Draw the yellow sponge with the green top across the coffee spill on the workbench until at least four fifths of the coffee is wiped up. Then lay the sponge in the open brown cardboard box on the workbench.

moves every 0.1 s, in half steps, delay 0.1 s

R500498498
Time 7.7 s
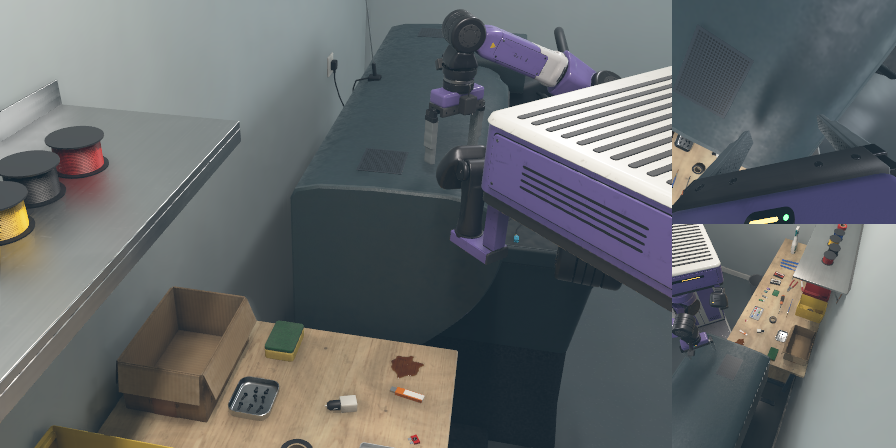C530 R564659595500600500584500554110e641628598

R500494498
R500486498e500488500
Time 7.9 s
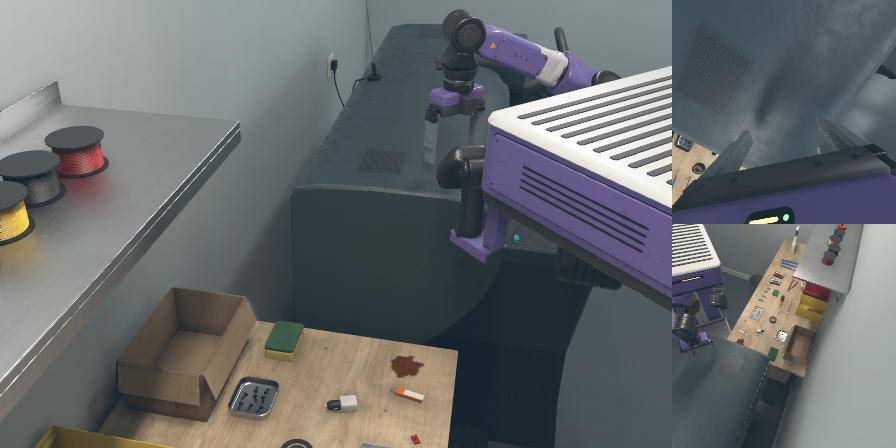C530 R564659595500600500584500554110e640628598

R502474498e502476500
R502464498e502466500
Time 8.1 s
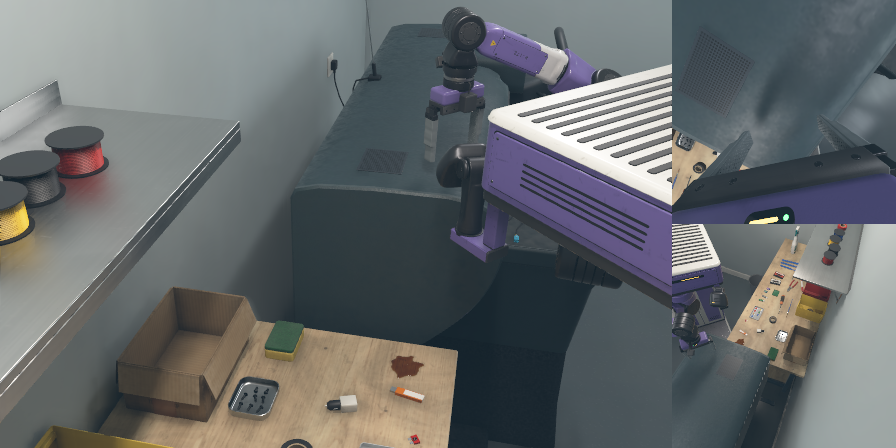C530 R564656595500600500584500554110e641625598

R500456500e500460500
R500446500e498454498
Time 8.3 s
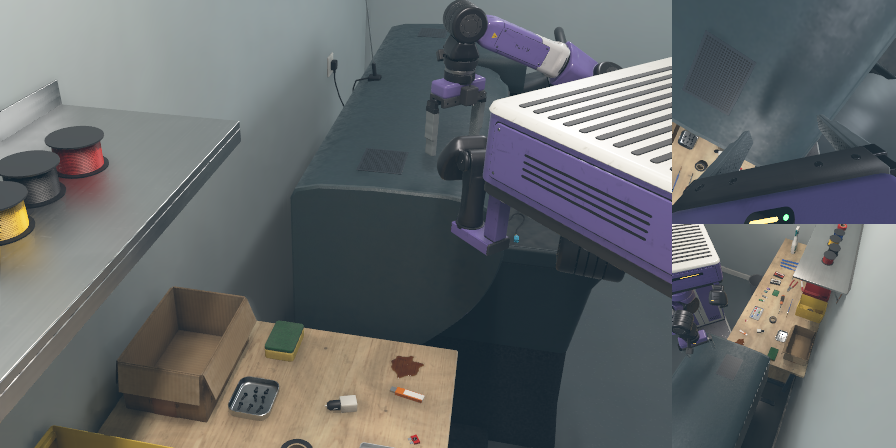C530 R564651595500600500584500554110e641621598

R500448498e498456498
R500458498e500460500
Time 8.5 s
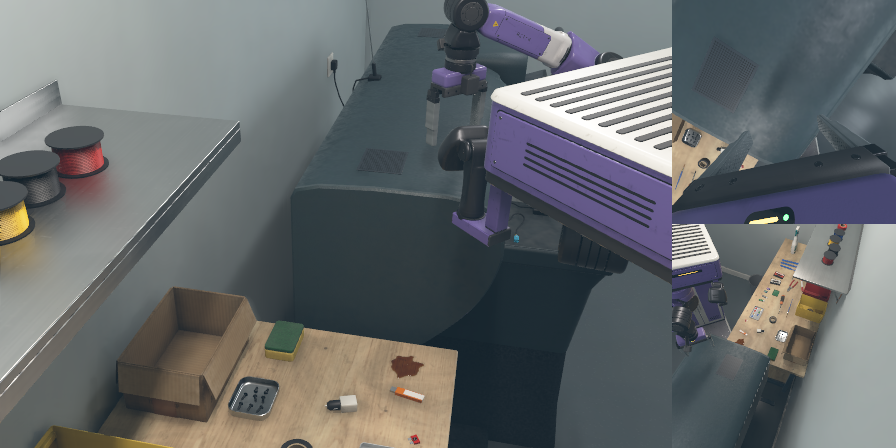C530 R564646595500600500584500554110e640616598

R500458498e500460500
R502458498e500460500
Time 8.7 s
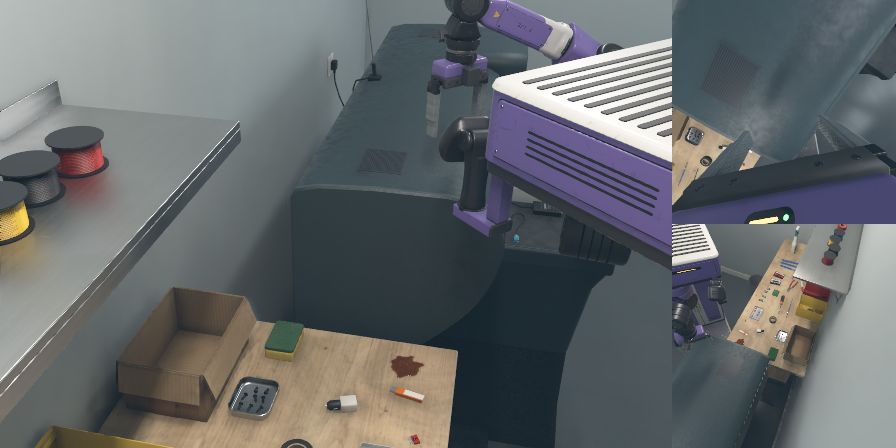C530 R564641595500600500584500554110e640611598

R502458498e500460500
R500460498e500462500
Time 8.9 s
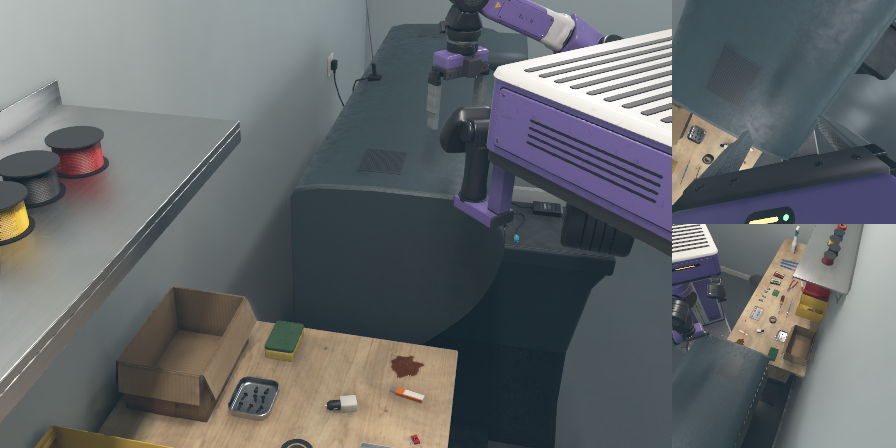C530 R564637595500600500584500554110e640607598

R500462498e500464500
R500462498e500464500
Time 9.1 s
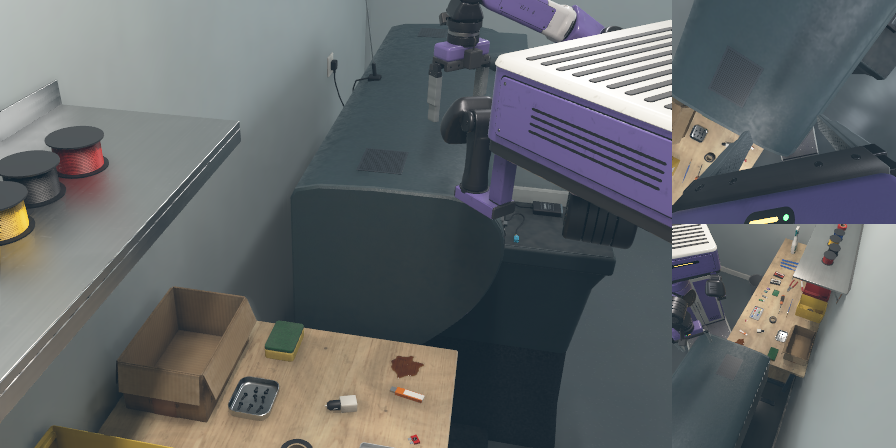C530 R564633595500600500584500554110e640603598

R502462500e500464502
R502458500e500460500
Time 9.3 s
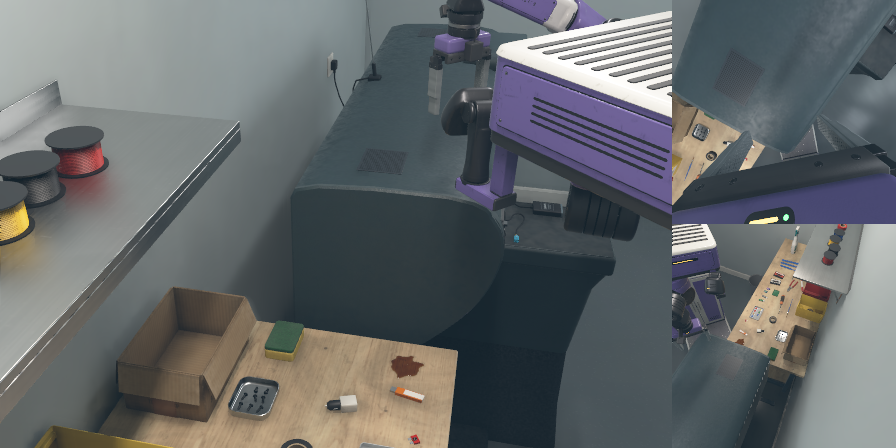C530 R564629595500600500584500554110e640599598

R500460498e500460500
R500458498e500460500
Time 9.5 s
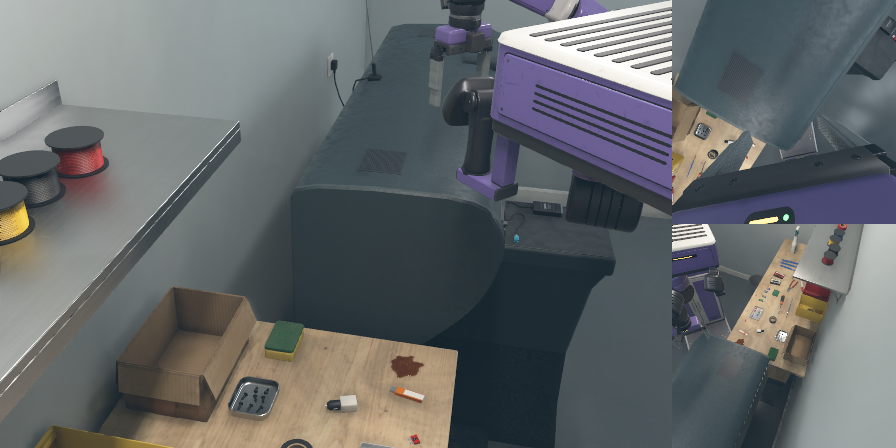C530 R564624595500600500584500554110e640594598

R500458498e500460500
R500458498e500460500
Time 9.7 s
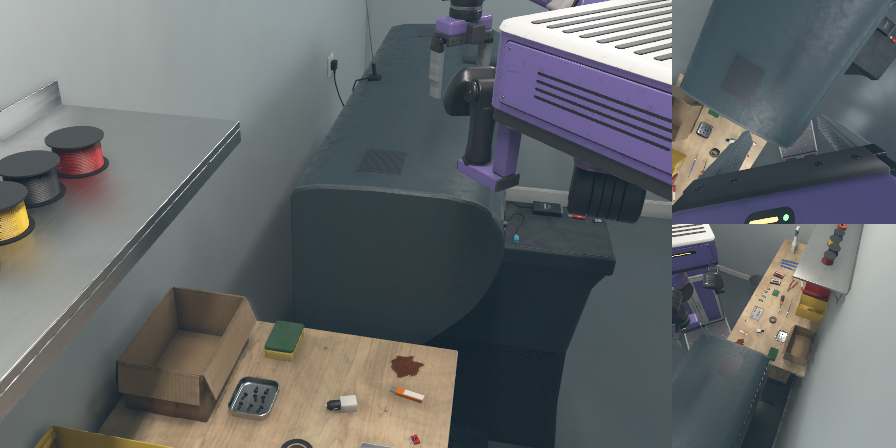C530 R564620595500600500584500554110e640590598

R500458498e500460500
R502460498e500462502
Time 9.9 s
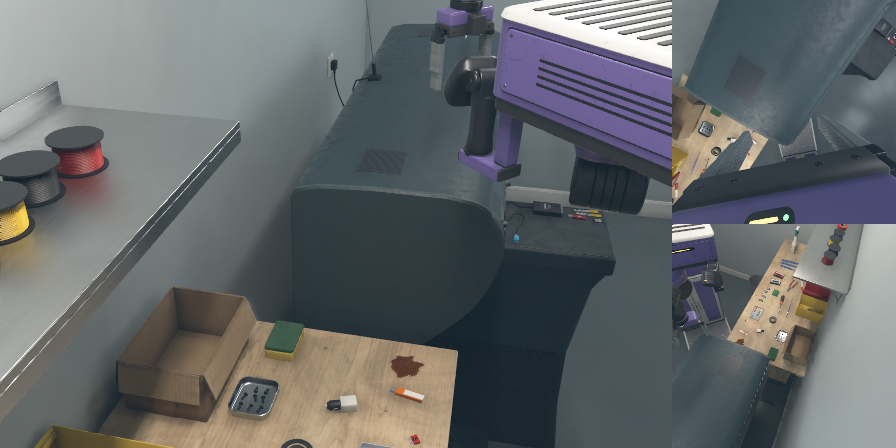C530 R564616595500600500584500554110e640585598

R502468498e505466503
R500480498e502476502
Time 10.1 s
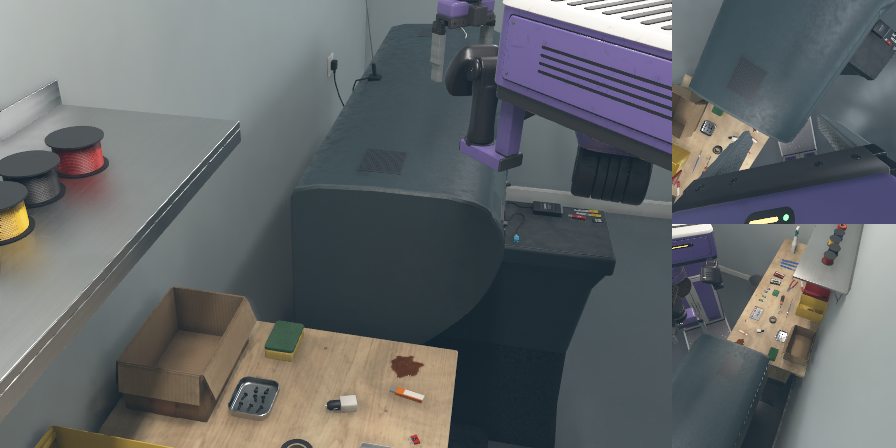C530 R564612595500600500584500554110e640582598

hold
hold
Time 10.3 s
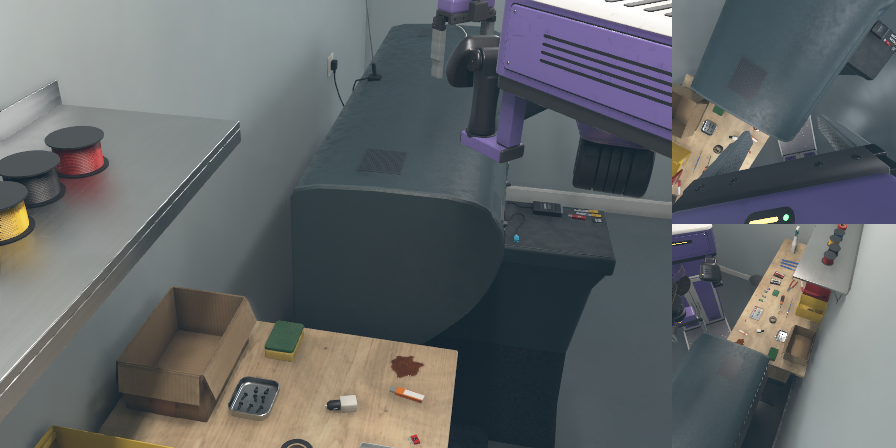C530 R564612595500600500584500554110e641580598

hold
hold
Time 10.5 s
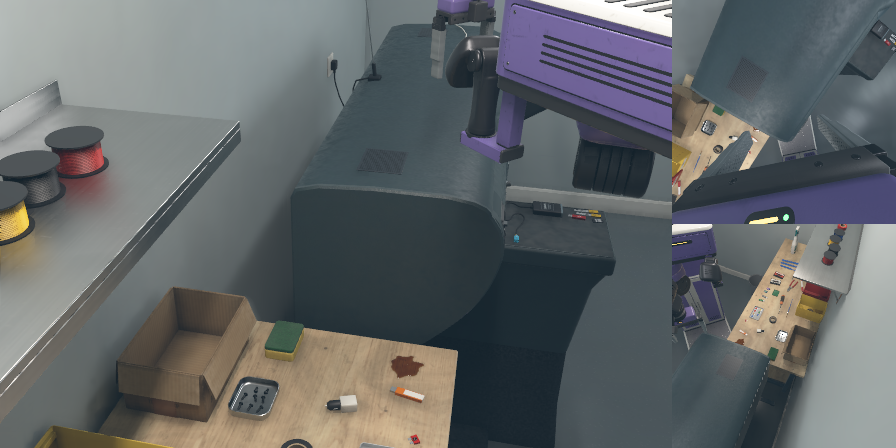C530 R564611595500600500584500554110e641580598

hold
R497498496
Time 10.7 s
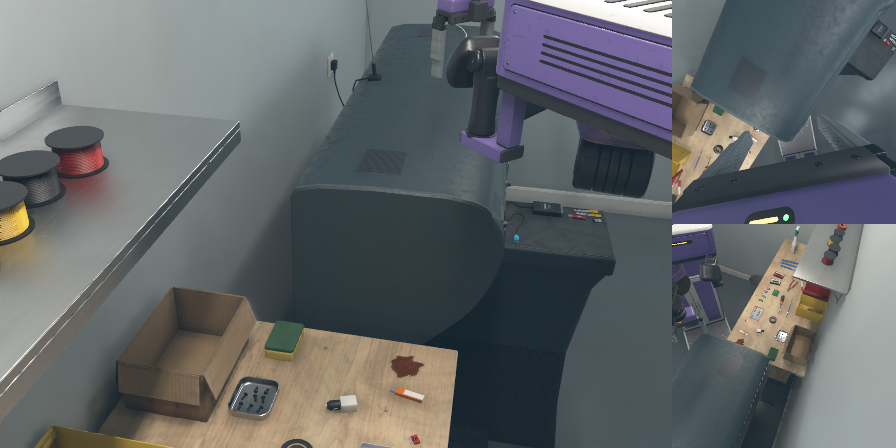C530 R564611595500600500584500554110e641580598

R488506486500498502500
R473516469502494502500
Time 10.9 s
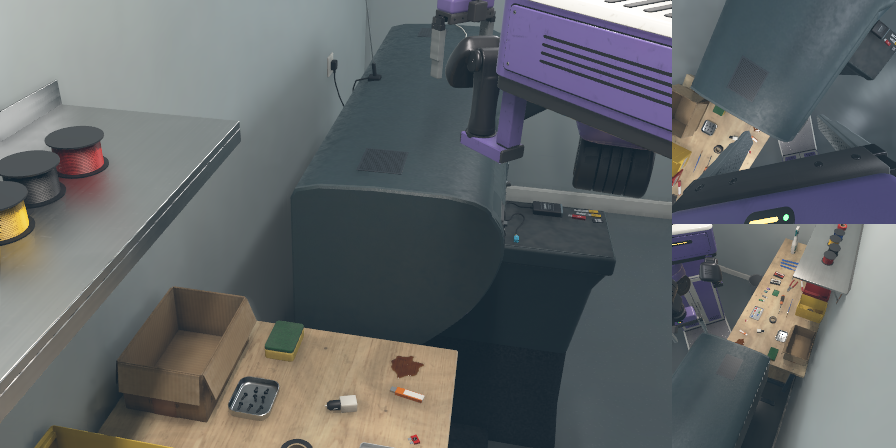C530 R563612594500600500584500554110e640581599

R455526452502490502500
R443534441503488504500
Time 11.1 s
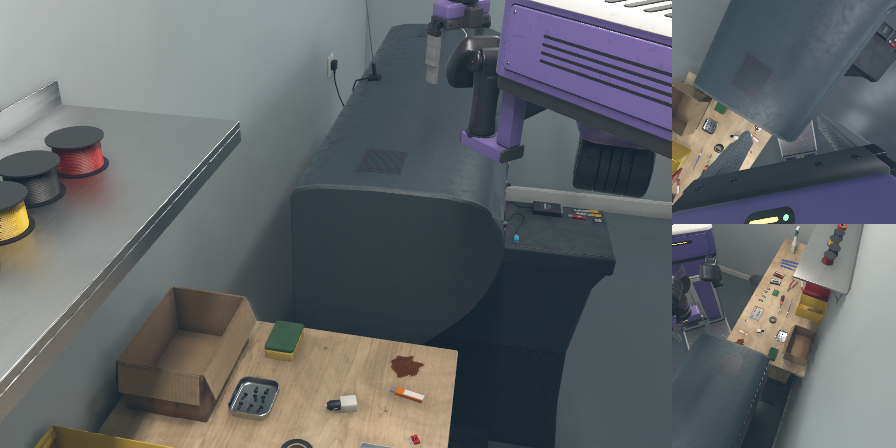C530 R558615589499600501582500557110e636581600

R436540434503486504500
R434540433503486504500
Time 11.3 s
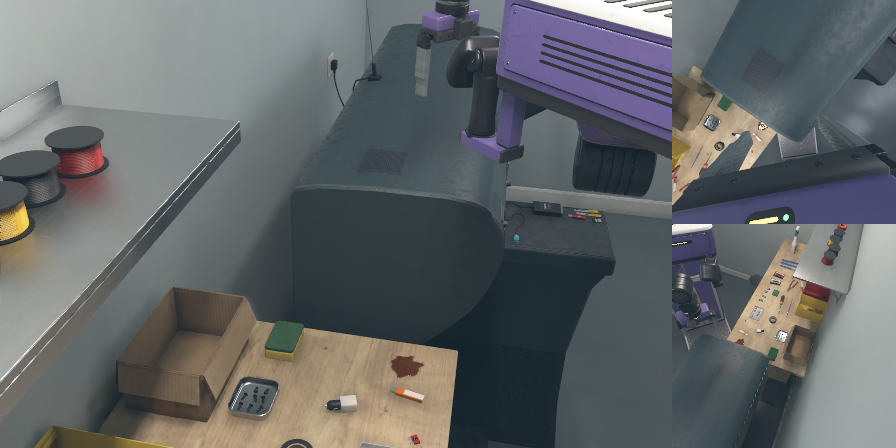C530 R552620582498600502579501561110e630581601

R434540431503486506500
R436540432503486506500
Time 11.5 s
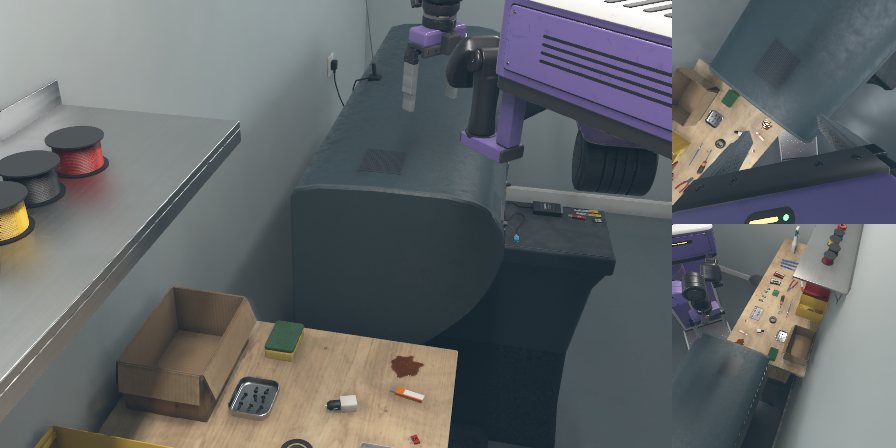C530 R544625574496600503576501565110e623581602

R436540432503486506500
R434542433501486506500
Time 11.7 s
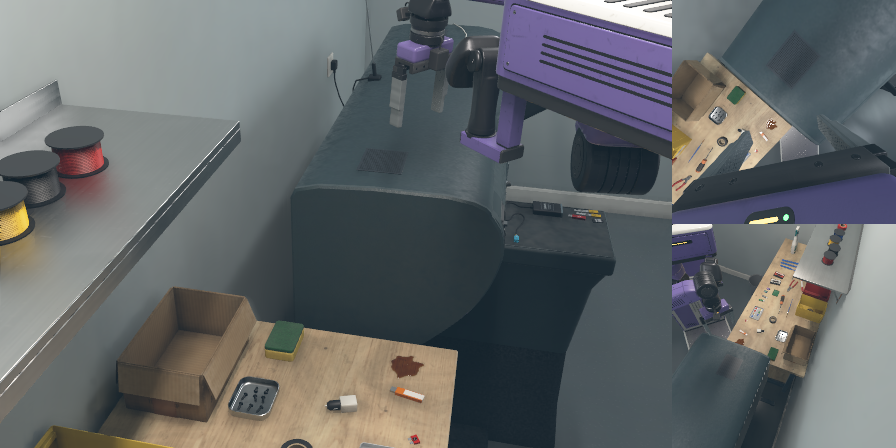C530 R537629567495600504572501569110e614582602

R434546434501484506500
R435548440503484506500
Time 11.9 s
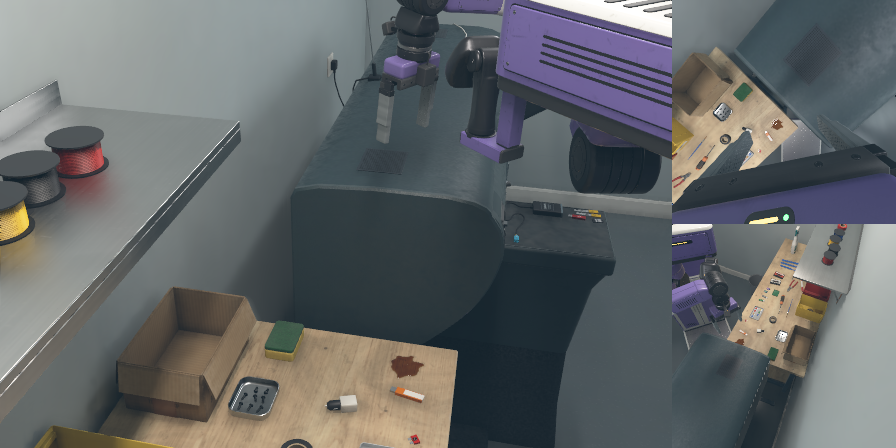C530 R530635560493600504568502573110e606583602

R438554444503486506500
R438562448503486506500
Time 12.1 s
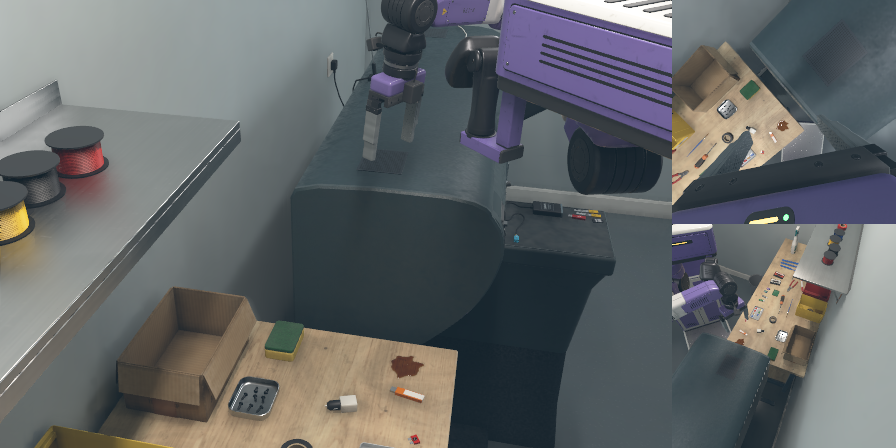C530 R523641553491599505564502577110e597584600

R441568456503484506500
R442572464503484506500
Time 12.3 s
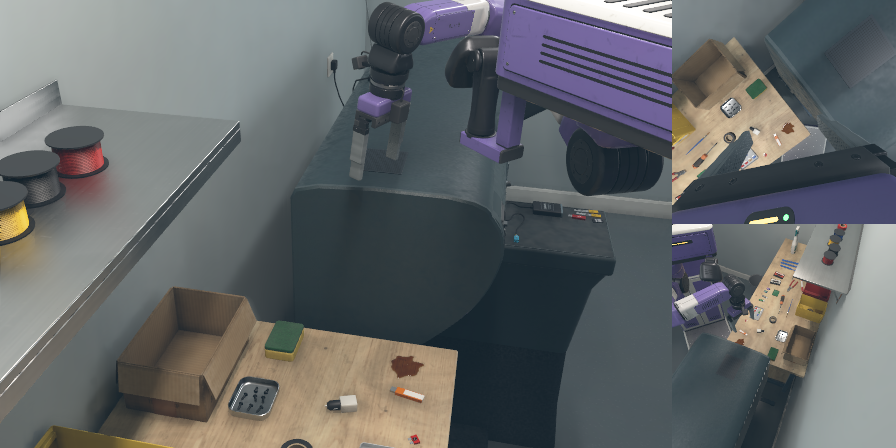C530 R516649548489599506559502581110e589588599

R445576469503484506500
R448582475503486508500
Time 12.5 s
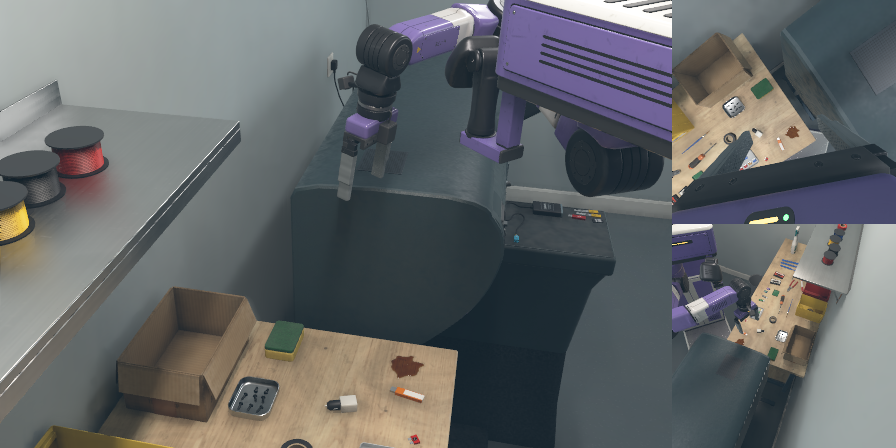C530 R510657545487599506554502584110e582592598

R453586482503486508500
R456588490503486506500
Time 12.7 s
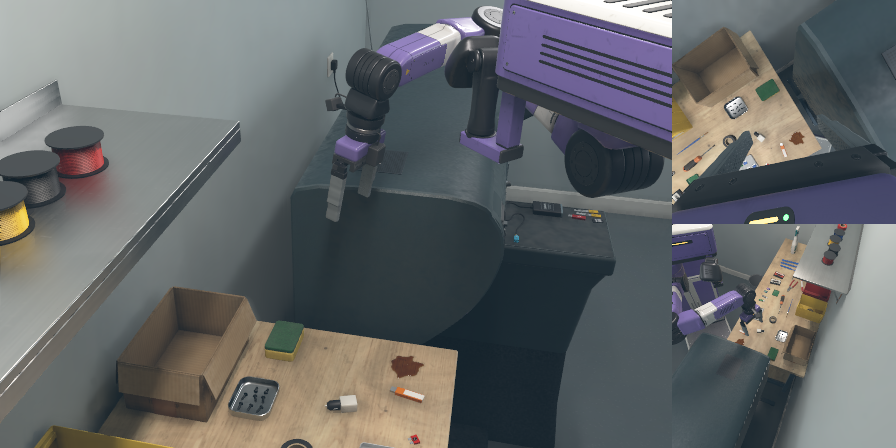C530 R505667542485599507549502587110e576597598

R457590496503486506500
R459592498503486506500
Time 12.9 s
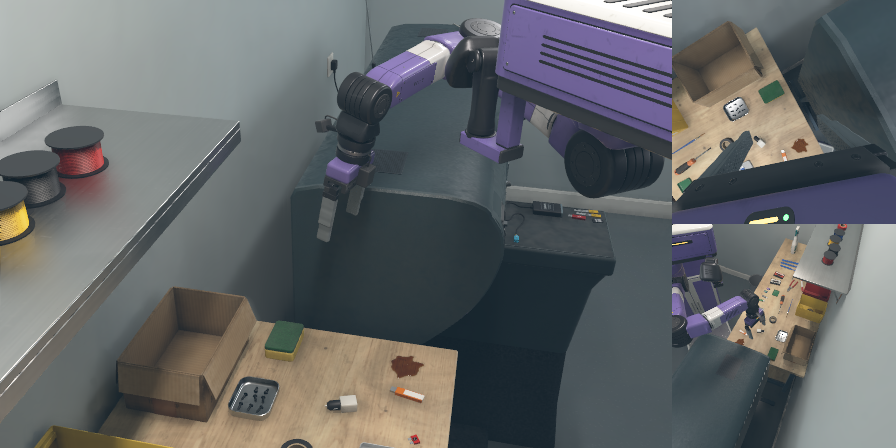C530 R500677542483598507545502589110e572603597

R460592500503486506500
R460590500503486506500
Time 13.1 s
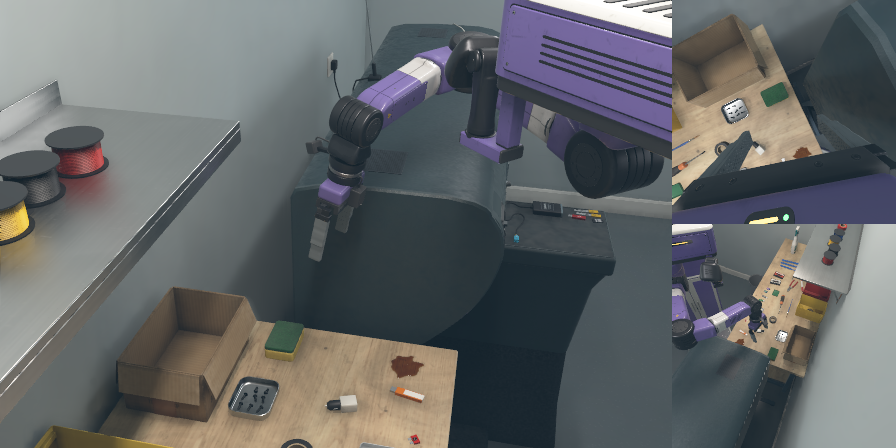C530 R495688541481598507540502592110e569610596

R460590500503486506500
R462592499503486506500
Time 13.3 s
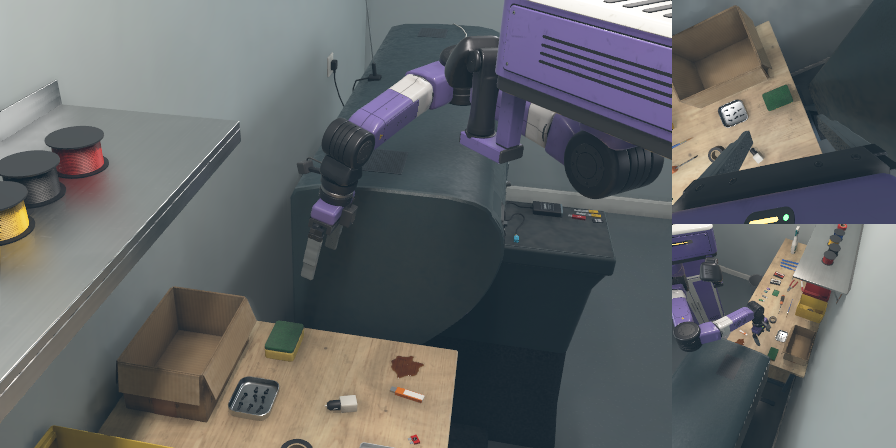C530 R491698541479598506535501594110e565616595

R462590499503486506500
R464584499503486506500
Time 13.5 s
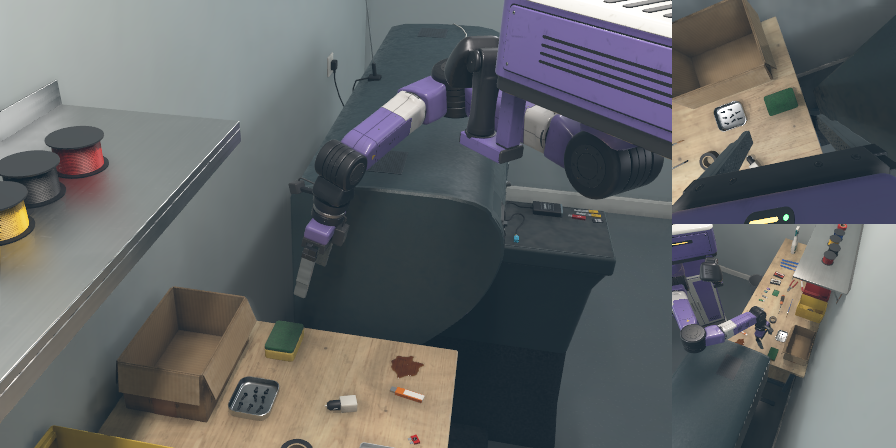C530 R486708540477597506529501596110e562622593

R470568500503490504500
R480548501503494504500
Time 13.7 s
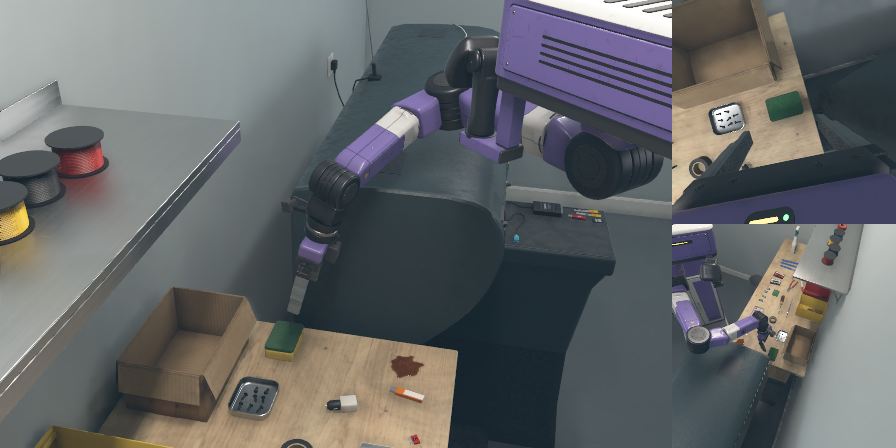C530 R483716540476597506525500597110e560627591

R490522501
hold
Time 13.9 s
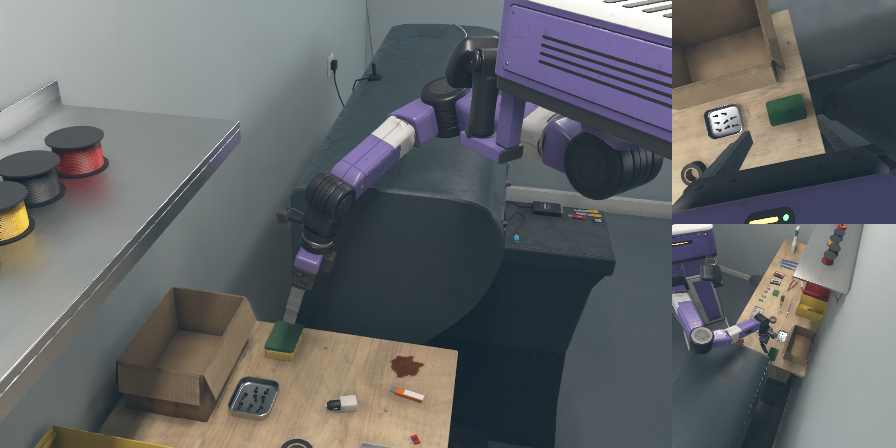C530 R481720540475597506524500597110e559629590

R502498502
R502498502
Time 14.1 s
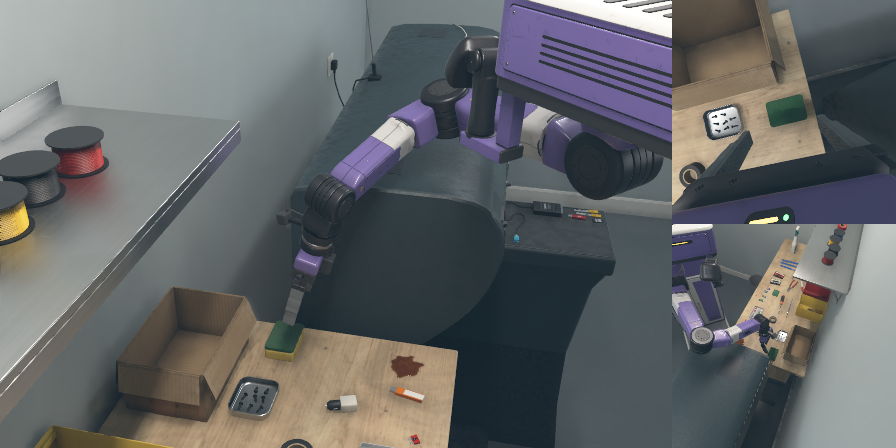C530 R481720540475597506524500597110e559629590

hold
hold
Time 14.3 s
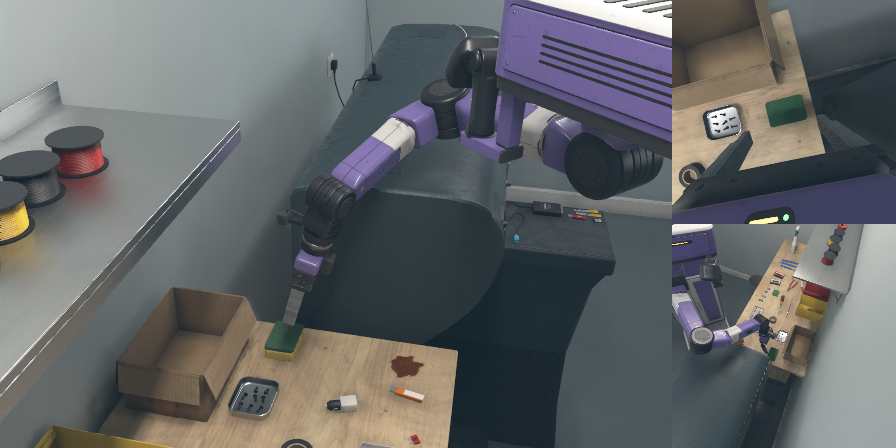C530 R481720540475597506524500597110e559629591

Re498492498
R502496500500498500500e487460492
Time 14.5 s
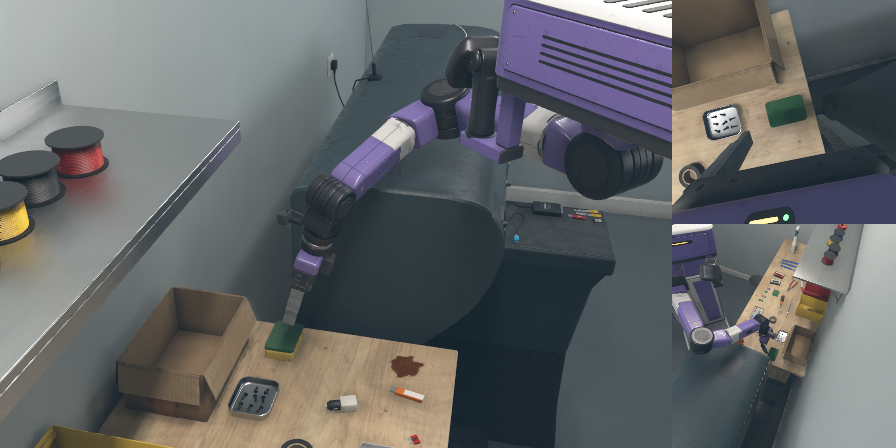C530 R481720540475597506524500597110e559629590

hold
Re477420479
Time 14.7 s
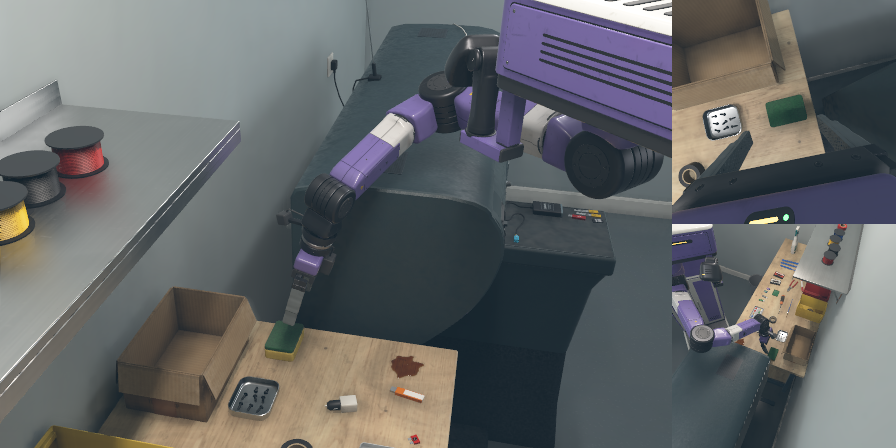C530 R481720540475597506524500597110e558624590

Re467394464
Re470412462
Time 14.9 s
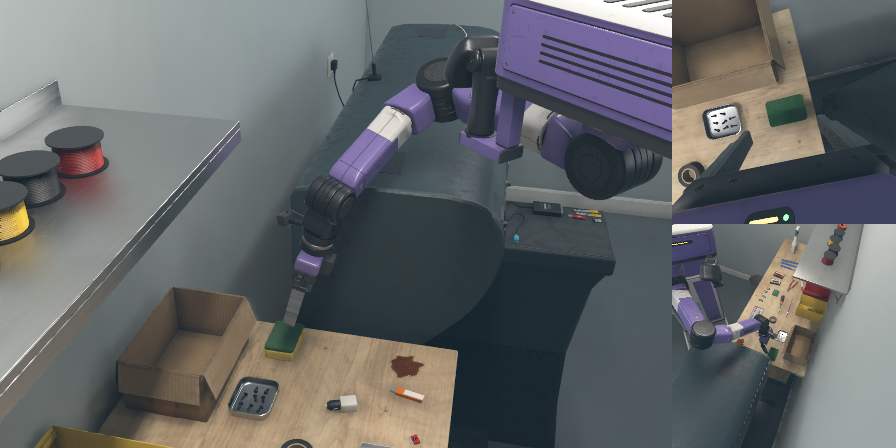C530 R481720540474596506523500597110e554612586

R504498499e477430463
Re474432455
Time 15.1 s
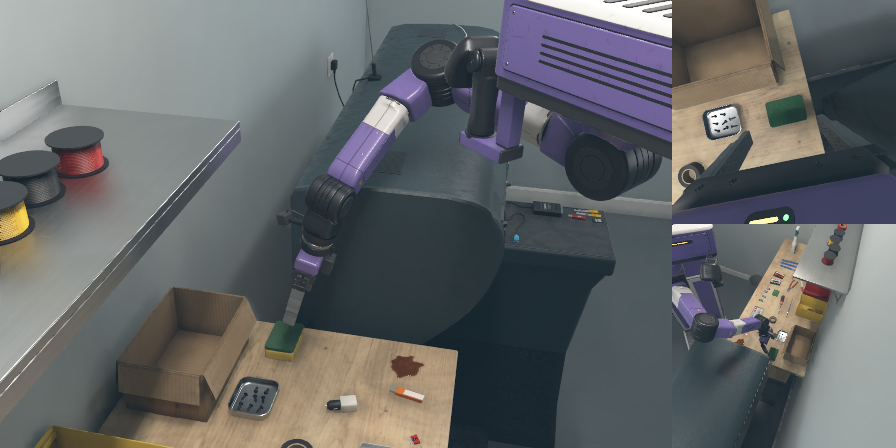C530 R481720540475597506524500597110e552604582

Re473436449
Re474440445
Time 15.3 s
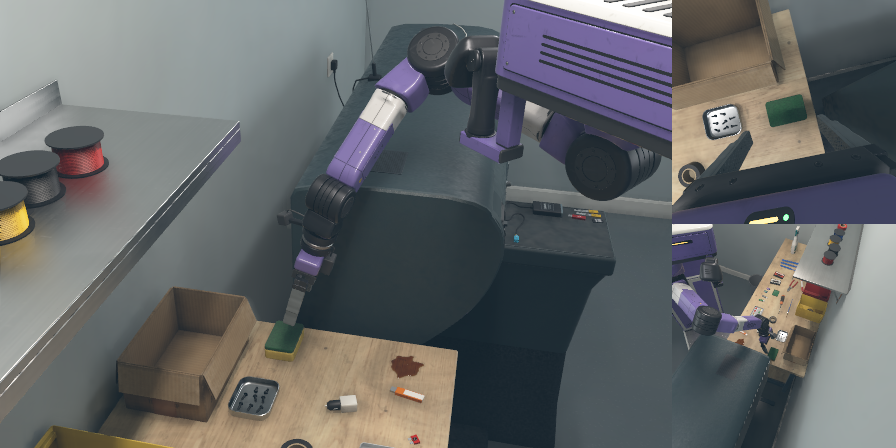C530 R481720540475597506523500597110e549597576

Re476446443
Re478452445
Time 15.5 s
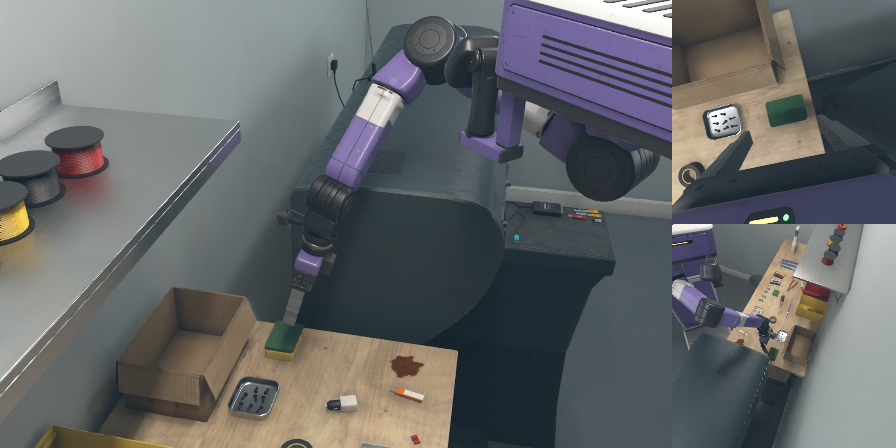C530 R481720540475597506524500597110e546591570

Re484470460
hold
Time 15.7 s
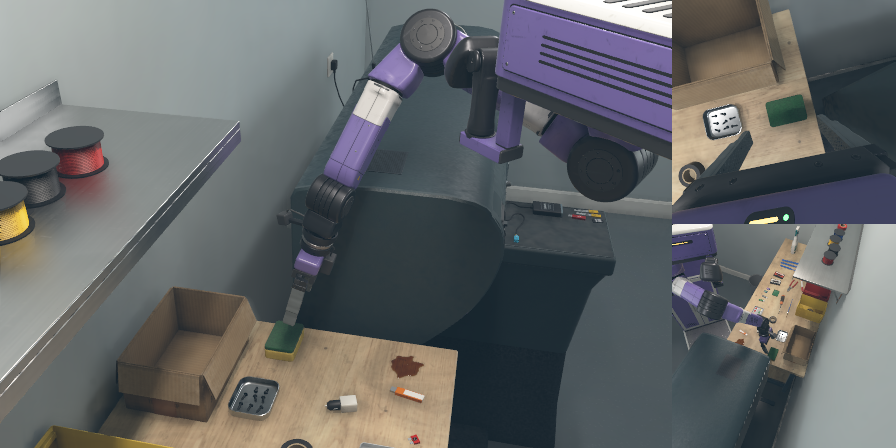C530 R481720540475597506523500597110e544587565

hold
hold
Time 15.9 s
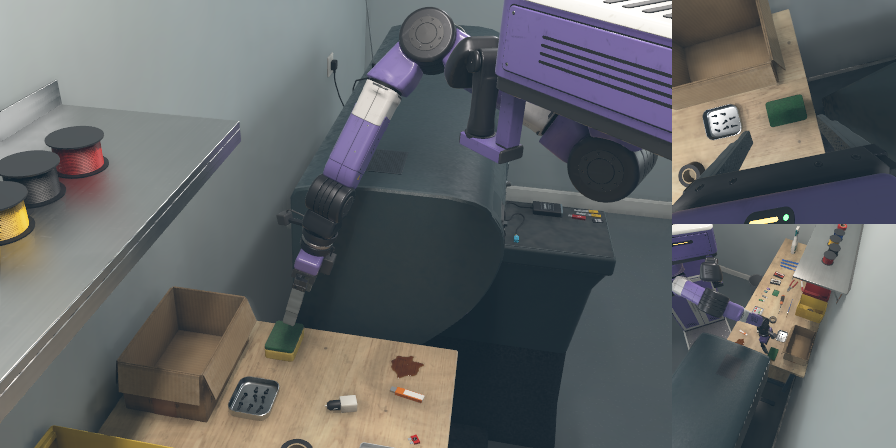C530 R481720540475597506524500597110e544587565

R498504502
R493522507
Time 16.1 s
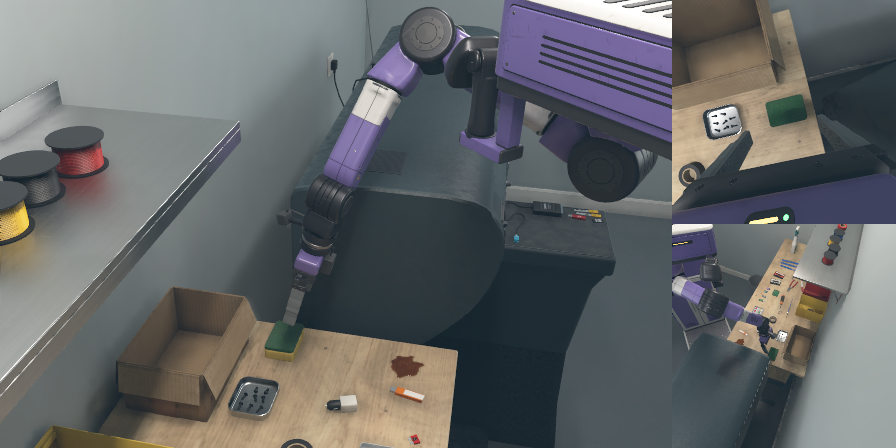C530 R481720540475597506524500597110e544588565

R487544510
R482566513
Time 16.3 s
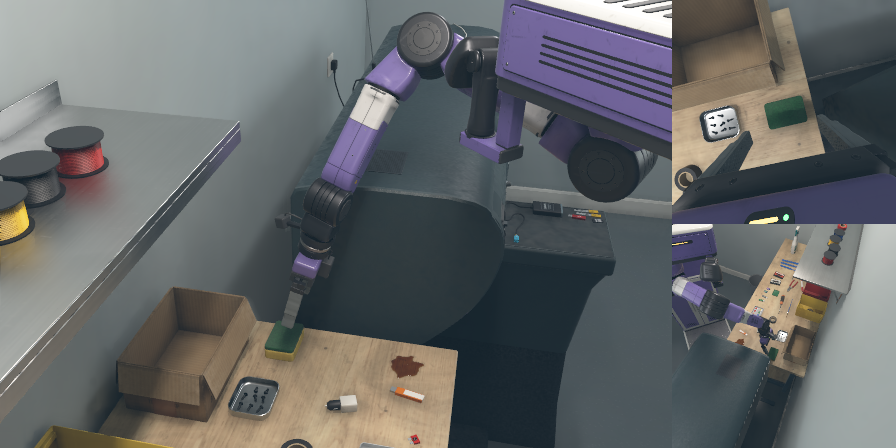C530 R479725541475597506523500597110e542593565

R480576513500498500500
R481574511
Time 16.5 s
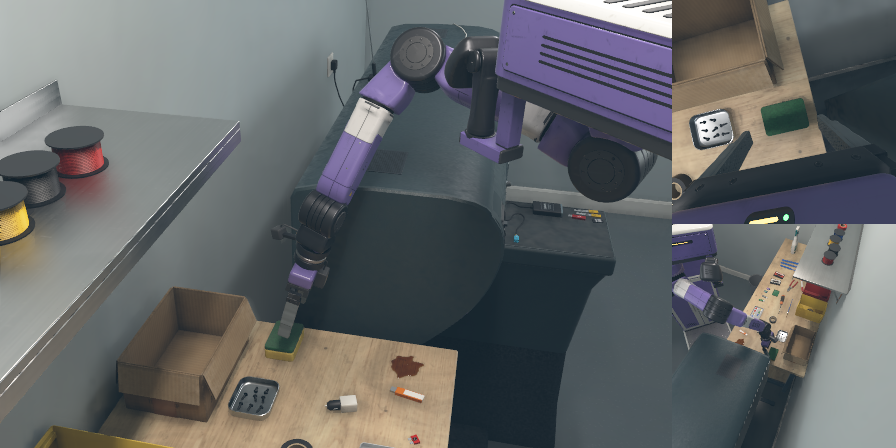C530 R477734543475597506523500597110e540601566

R483562506
R486552504
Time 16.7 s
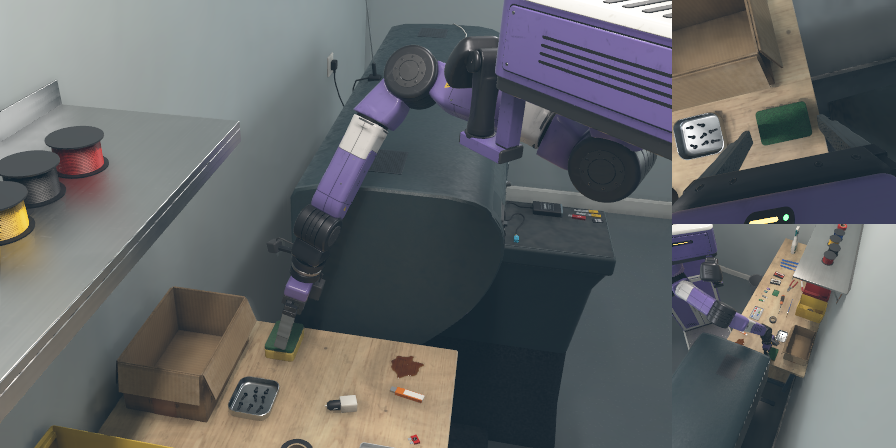C530 R475741544475597506523500597110e538608565

R490538503
R496522503
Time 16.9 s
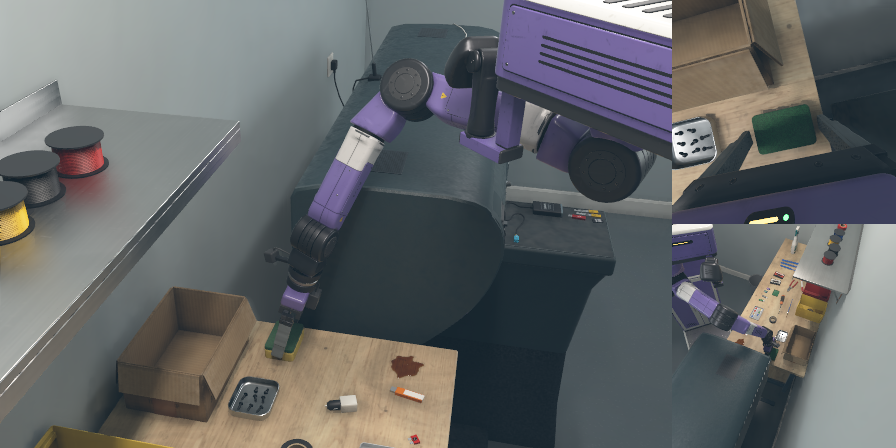C530 R474746544475597506523500597110e537613565

R498508500500500502460
R500500500500500500460
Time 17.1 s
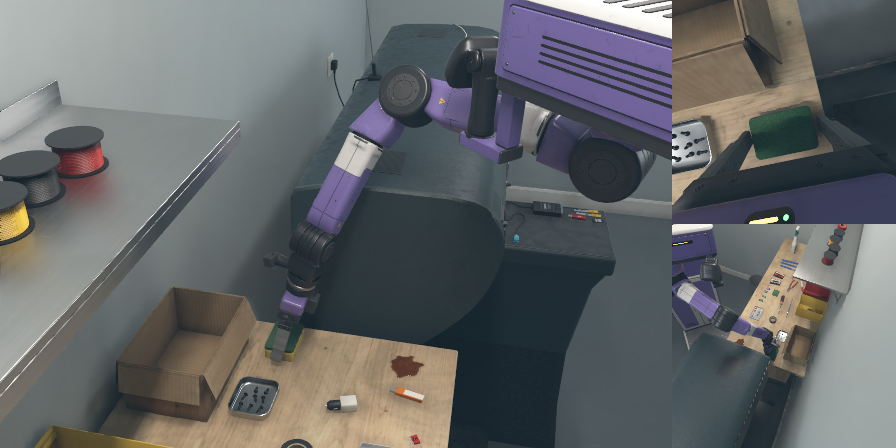C530 R473748544475597506523500597110e537614565

R502496500500500500460
R502496500500500500463
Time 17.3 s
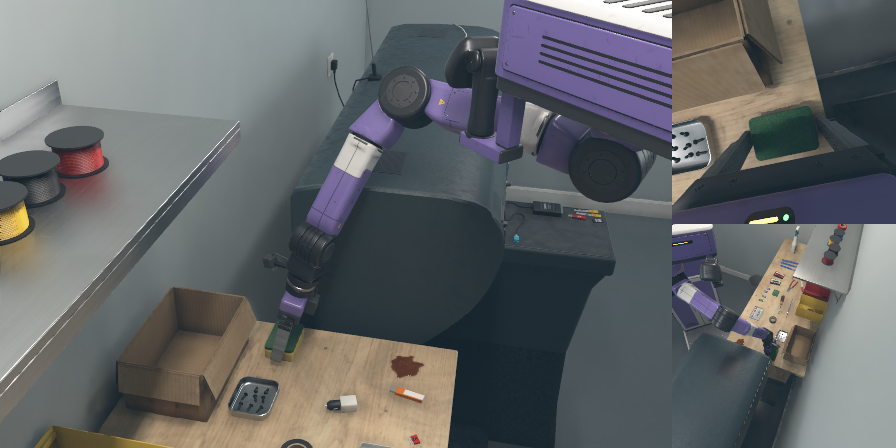C530 R473748544475597506523500597086e537614565

hold
hold
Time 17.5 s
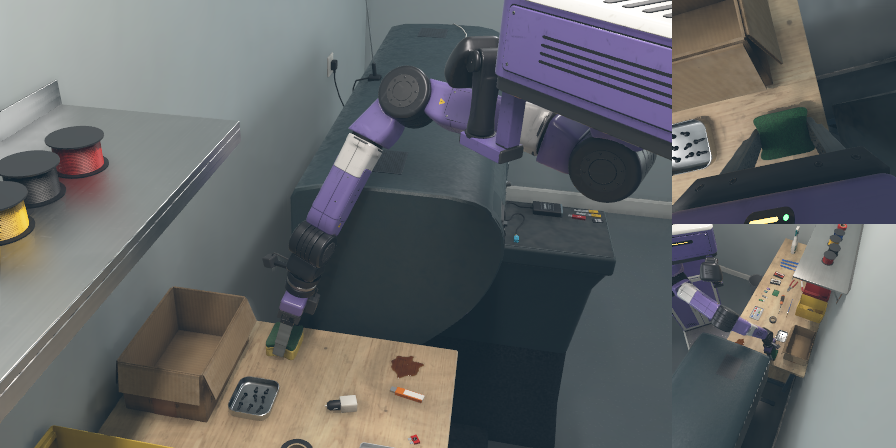C530 R473748544475597506523500597072e537614565

hold
hold
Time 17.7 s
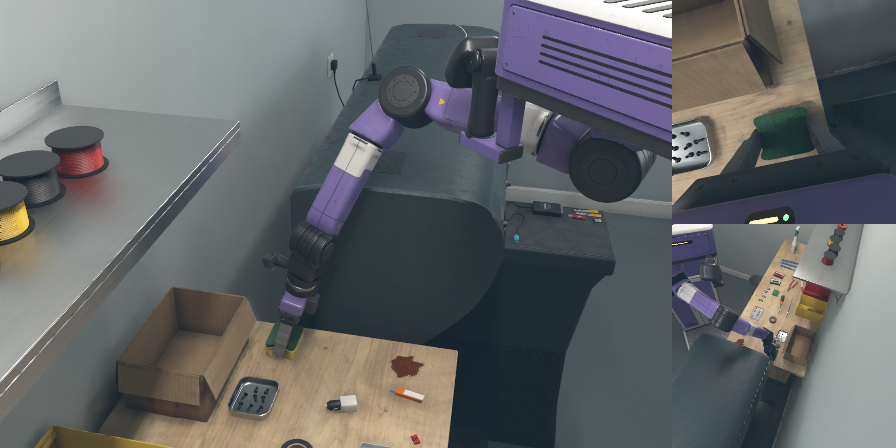C530 R473748544475597506523500597071e537614565

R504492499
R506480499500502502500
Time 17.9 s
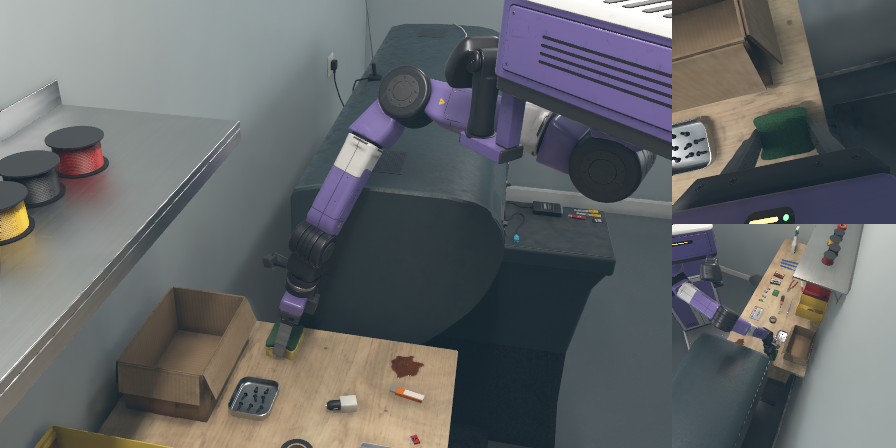C530 R473747544475597506523500597071e537614565

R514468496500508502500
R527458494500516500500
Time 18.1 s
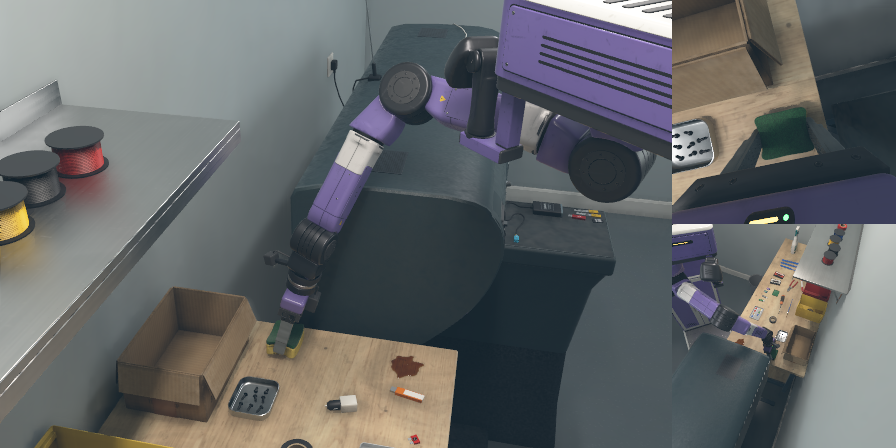C530 R474744544475597506525500597071e537611565

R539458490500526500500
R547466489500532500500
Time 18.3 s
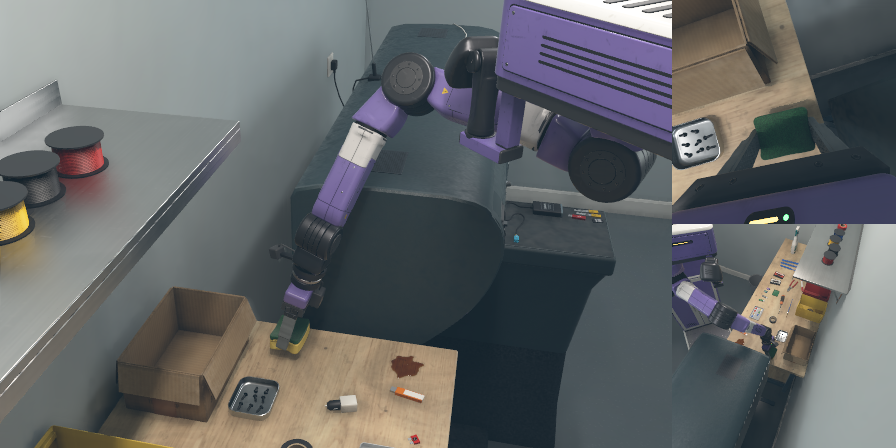C530 R478740543475597509534500594083e538605565

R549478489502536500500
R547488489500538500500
